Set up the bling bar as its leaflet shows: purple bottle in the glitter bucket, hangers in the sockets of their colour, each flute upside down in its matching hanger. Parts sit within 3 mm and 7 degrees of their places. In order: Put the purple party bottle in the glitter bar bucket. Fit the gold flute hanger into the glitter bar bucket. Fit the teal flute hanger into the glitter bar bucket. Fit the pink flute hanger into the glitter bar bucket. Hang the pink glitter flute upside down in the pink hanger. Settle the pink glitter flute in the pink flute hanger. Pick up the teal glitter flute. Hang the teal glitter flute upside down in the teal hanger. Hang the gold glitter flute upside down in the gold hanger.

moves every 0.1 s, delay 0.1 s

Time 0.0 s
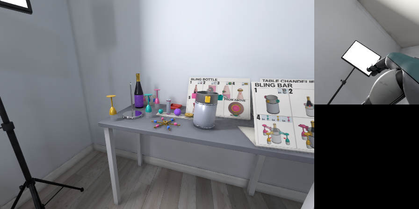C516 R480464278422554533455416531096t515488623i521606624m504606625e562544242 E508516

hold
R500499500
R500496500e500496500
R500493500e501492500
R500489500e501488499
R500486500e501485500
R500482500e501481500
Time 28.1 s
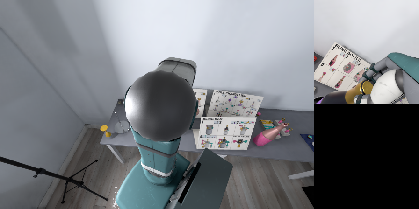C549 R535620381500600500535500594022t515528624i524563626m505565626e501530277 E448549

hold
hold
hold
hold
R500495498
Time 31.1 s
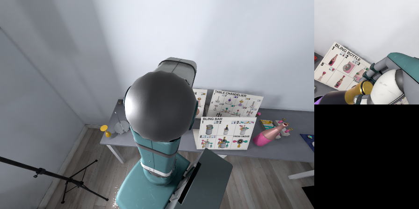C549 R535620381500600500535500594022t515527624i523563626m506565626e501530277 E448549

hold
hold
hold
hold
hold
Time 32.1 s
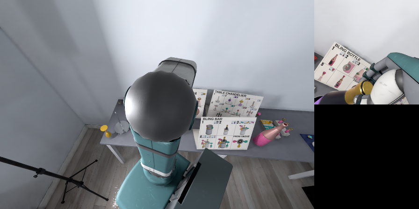C549 R535620381500600500535500594022t515527624i523563626m506565626e501530277 E448549

hold
hold
hold
hold
hold
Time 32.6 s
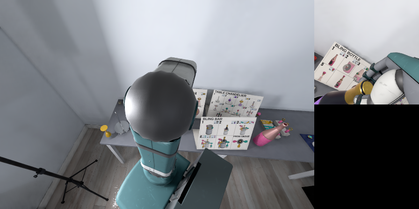C549 R535620381500600500535500594022t515527624i523563626m506565626e501530277 E448549

hold
hold
hold
hold
hold
hold
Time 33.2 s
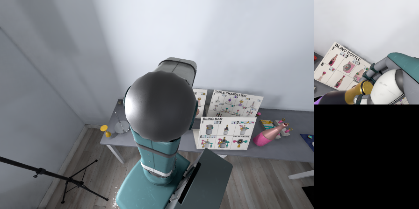C549 R535620381500600500535500594022t515527624i523563626m506565626e501530277 E448549

hold
hold
hold
hold
hold
hold
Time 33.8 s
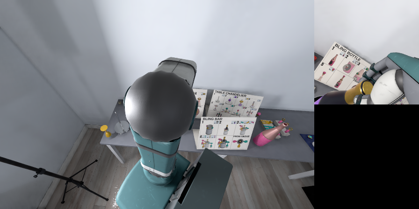C549 R535620381500600500535500594022t515527624i523563626m506565626e501530277 E448549

R500497500
R501499500
R501503500
R500508500
R500514500
R500520500
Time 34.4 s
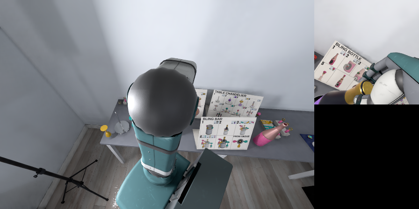C549 R535625381500600500535500594022t515527624i523563626m506565626e502530280 E448549

R500528500
R500534500
R500539501
R500541501
R500543500
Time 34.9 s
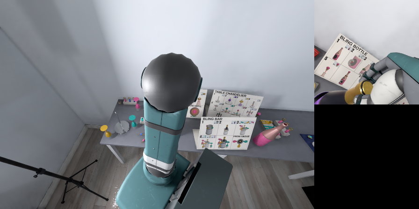C549 R535644382500600500535500594022t515527624i523563626m506565626e507530294 E448549

R500542500
R500540499
R501536499
R501530499
R501523499
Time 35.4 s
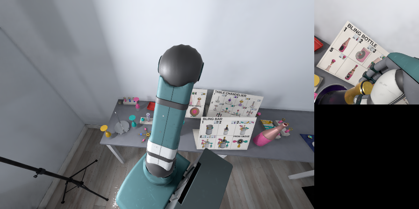C549 R536666382500600500535500594022t515527624i523563626m506565626e514536313 E448549

R500515499t501529489m499482491
R500508499
R500503499
R500500499
R500499499
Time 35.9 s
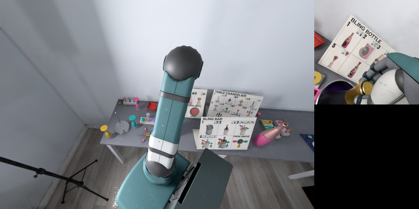C549 R536672382500600500535500594022t514527624i523563625m506565626e517539319 E448549

R499499499
R499500499
R500500498
hold
hold
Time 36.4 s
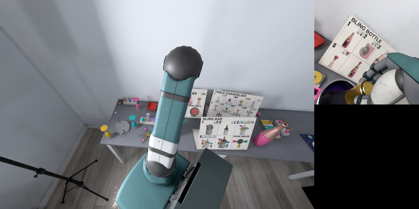C549 R536672382500600500535500594022t514527624i523563625m506565625e517539320 E448549

hold
R500503500t501515496i499492498m500491497
R500502500t501500500i500499500m500499500
R500501500t500498500i500502500m500502500
R500500500t500497500i499505500m500504500
R500495499t500492500i500512500m500511500
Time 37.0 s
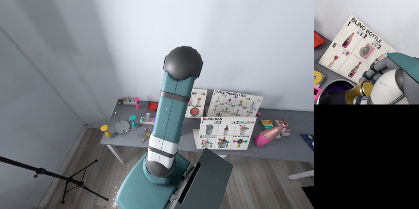C549 R536673382500600500535500594027t515524624i523565625m506567626e517539320 E448549

R500489499t500483499i500520499m500518499
R499481499t500486500i501515500m500514500
R499476499t500493500
R499475500m501501500
R500478500
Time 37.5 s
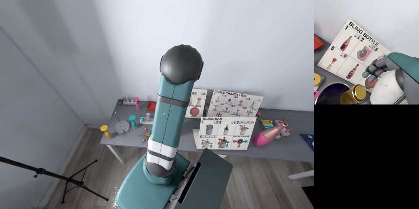C549 R535663382500600500535500594059t515510624i524583625m506583626e513535311 E448549

R500486500
R500494500
hold
hold
hold
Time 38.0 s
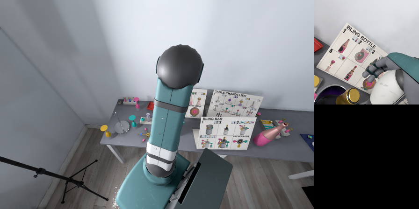C549 R535660382500600500535500594058t515510624i524583625m507583625e512534307 E448549

hold
hold
R500501501
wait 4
Rt500498500i499503500m499495498
Rt501491501i497511501m498482489
Rt500484500i494518500m499468473
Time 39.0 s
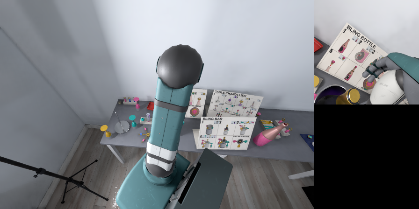C549 R535660382500600500535500594058t515509625i523585626m506580624e512534308 E448549

Rt500481498i494517498m500468461
Rt500486498i494511497m503480462
Rm502495479
Rm500498492
Rm500499496
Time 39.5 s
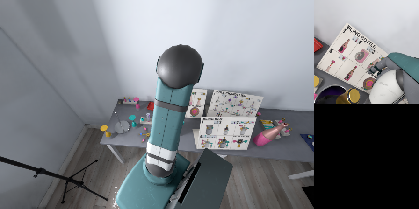C549 R535660382500600500535500594072t515488623i515604624m506545578e512534308 E448549

hold
B499500501
B493500507
B482500518
B468499532
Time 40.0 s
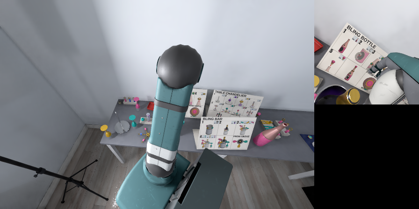C549 R536660381500600500535500594072t515488623i515605624m506543574e514534306 E448549

R501499498 B456498544
B447497554
B440497560
R500500500 B434496565
B431496568
